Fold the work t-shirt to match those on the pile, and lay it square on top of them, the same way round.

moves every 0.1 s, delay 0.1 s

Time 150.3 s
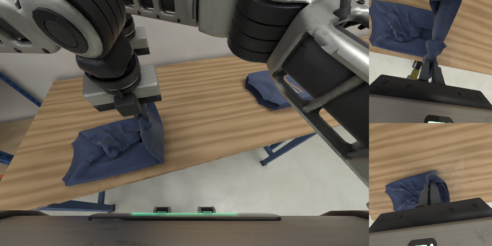C554 R459560348494597523597500525004e526510301 L473559300494597523597500525008e405512297 E500554

R503499501 L501500501 B500500506
R504499502500501500500 L502500501500501500500 B500500507
R505500502500501500500 L503500501 B500500508
R506500501500501500500 L504500501500502500500 B500500509
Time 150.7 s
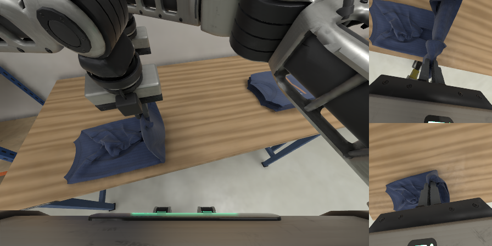C554 R460560348494597523597500524004e527510301 L473559300494597523597500524008e405512297 E500554

R507500502500501500500 L505500501 B500500510
R508500503500502500500 L505500502500502500500 B500500511
R509500502500502500500 L505500502500502500500 B500500513
R509500502500502500500 L506500502500502500500 B500500514
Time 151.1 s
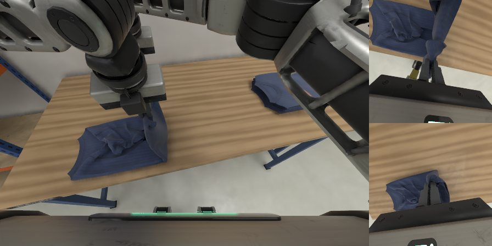C554 R463560349495597523598500522004e530510303 L475559301495597523598500522008e407512298 E500554

R510500503500503500500e508496502 L507499502500502500500 B500500515
R512500503500503500500e510495502 L508499502500503500500 B500500515
R513500503500503500500 L508500502500503500500 B500500516
R514500503500503500500 L508500502500503500500 B500500518
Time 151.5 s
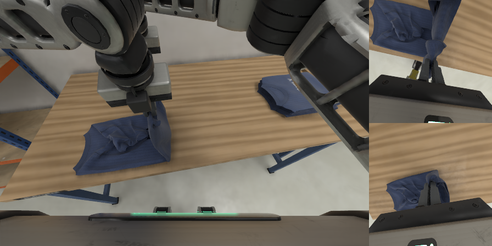C554 R468560350496597524598500518004e534508304 L478558302495597524598500518008e410512299 E500554

R515500504500503500500 L509500502500503500500 B500500519
R515500503500503500500 L510500502500503500500 B500500519
R516500502499504500500 L510500502500504500500 B500500520
R517500503500504500500 L510500502500504500500 B500500521
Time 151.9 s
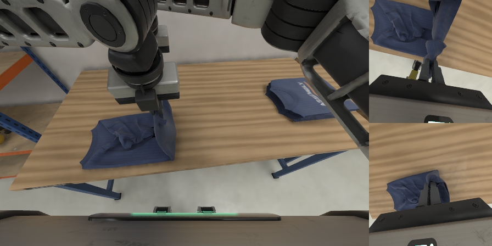C554 R474560352497597524599500514004e540508305 L482558303496597524599500514008e413512301 E500554

R517500503500504500500 L511500502500504500500 B500500521
R519500503500504500500 L512500501500504500500 B500500522
R520499503500504500500 L512500501500504500500 B500500523
R519499502500504500500 L512500502500504500500 B500500523
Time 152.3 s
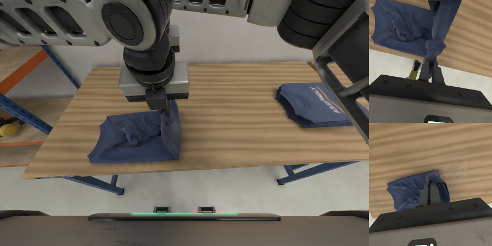C554 R482560353498597524600500507004e547508306 L487558304498597524600500507008e417512303 E500554

R520500502500504500500e516495500 L513500502500504499500 B500500523
R521500502500505500500 L513500501500505500500 B500500523
R521500501500505500500 L513500500500505500500 B500500524
R521500500500505500500 L513500501500504500500 B500500524
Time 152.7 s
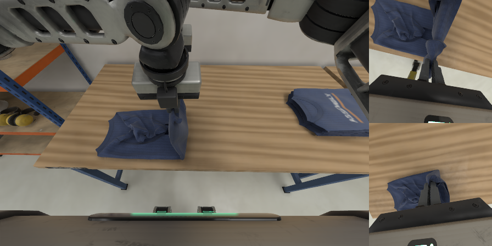C554 R491560354500597524600500500004e555506306 L493558304500597524600500500008e422512305 E500554

R521500501500504500500 L513500501500505500500 B500500524
R522500501500504500500 L514500500500505500500 B500500524
R522500500499505500500 L514500500500505500500 B500500525
R522500499499505500500 L514500500500504500500 B500500525
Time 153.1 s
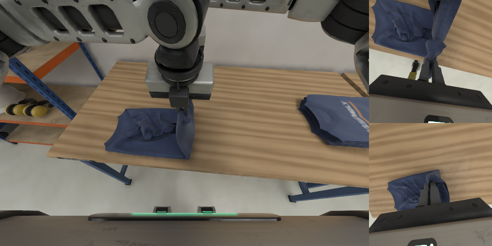C554 R501560354501597524600500494004e563506305 L499558304501597524600500493008e428512306 E500554

R522500498500505500500 L513500500500504499500 B500500524
R522500498500505500500e518495495 L514499499500505499500 B500500524
R522500498500505500500 L514499499501505500500 B500500524
R522499498500504500500 L514500499501505500500 B500500524
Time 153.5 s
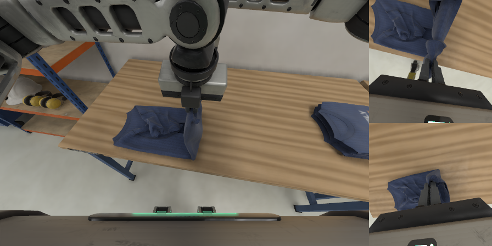C554 R511560353503597524599500486004e571505304 L505558304504597523599500486008e433512307 E500554

R522500498500505500500 L513500499500505500500 B500500523
R521500497500505500500 L513500498500505500500e511495500 B500500522
R521500496500504499500 L513500497500504500500e512496500 B500500522
R520500496500504499500 L513500498500504500500 B500500522
